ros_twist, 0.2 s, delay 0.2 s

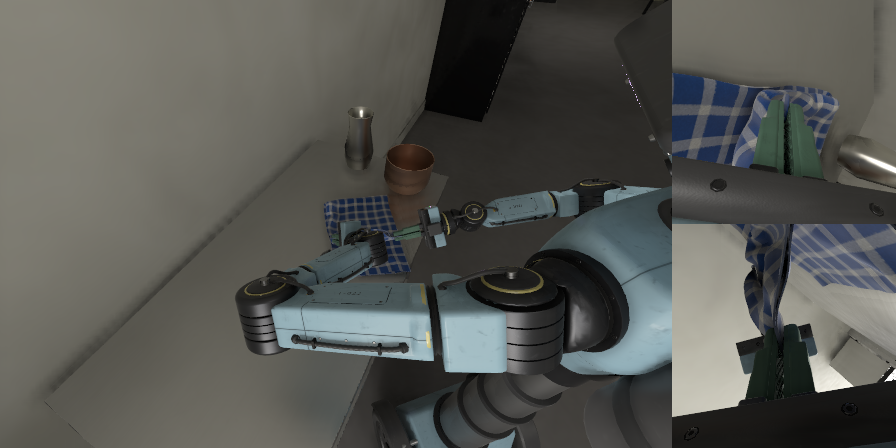R 412 151 91, 18 95 -24, -67 -6 -74, 3. L 470 318 72, 76 17 -63, 65 -12 75, 3. Camera -74 482 743, 65 -20 -73, -30 -96 -1

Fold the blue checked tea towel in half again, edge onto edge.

right_twist: {linear: {x: -0.037, y: -0.008, z: -0.057}, angular: {x: -0.12, y: -0.34, z: 0.15}}
right_gripper: {position: 0.000}
left_twist: {linear: {x: -0.035, y: -0.004, z: -0.033}, angular: {x: -0.04, y: -0.05, z: -0.04}}
left_gripper: {position: 0.000}
